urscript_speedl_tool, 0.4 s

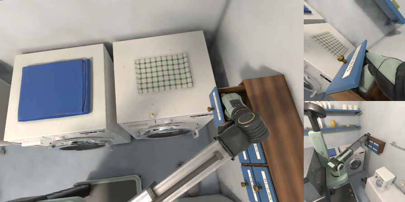R 257 757 207, 13 99 1, -12 0 99, 14, tips 17 26 107, 17 67 108, 6 43 73, -10 40 65. Camera 1034, -6 95 31, 100 6 0

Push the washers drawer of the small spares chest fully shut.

speedl(in_tool([0.000, 0.001, -0.104, 0.00, 0.00, 0.00]), a=5)
rq_move(217)
set_thumb([0.000, 0.000, 0.000])
set_index([0.000, 0.000, 0.000])
set_middle([0.000, 0.000, 0.003])
set_ring([0.000, 0.000, 0.000])
